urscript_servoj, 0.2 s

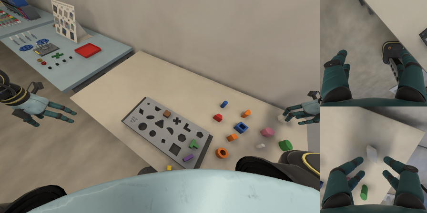R joints 55 88 -75 44 -77 76 -110, 292 -741 55, -1 0 -100, -43 -90 0, 43, tips 19 -30 131, 19 29 131, -19 30 131, -19 -29 131. L joints 87 91 -83 118 -88 94 -63, 378 397 165, 0 0 -100, 0 -100 0, 112, tips 19 66 131, 19 -66 131, -19 -66 131, -19 66 131. Torso joints 730. Base. Camera 122 -10 561, 55 -7 -83, -13 -99 0
servoj([0.9681, 1.5325, -1.3161, 0.7670, -1.3361, 1.3186, -1.9224]) # right
rq_move(157) # right
set_thumb([0.019, -0.030, 0.131]) # right
set_index([0.019, 0.029, 0.131]) # right
set_middle([-0.019, 0.030, 0.131]) # right
set_ring([-0.019, -0.029, 0.131]) # right
servoj([1.5211, 1.5894, -1.4449, 2.0602, -1.5348, 1.6387, -1.0984]) # left
rq_move(0) # left
set_thumb([0.019, 0.066, 0.131]) # left
set_index([0.019, -0.066, 0.131]) # left
set_middle([-0.019, -0.066, 0.131]) # left
set_ring([-0.019, 0.066, 0.131]) # left
set_torso([0.730])
set_base([0.000, 0.000, 0.0000])

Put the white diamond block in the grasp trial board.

servoj([0.9650, 1.5428, -1.3181, 0.7902, -1.3339, 1.3140, -1.9097]) # right
set_middle([-0.019, 0.029, 0.131]) # right
set_base([0.000, 0.000, 0.0001])
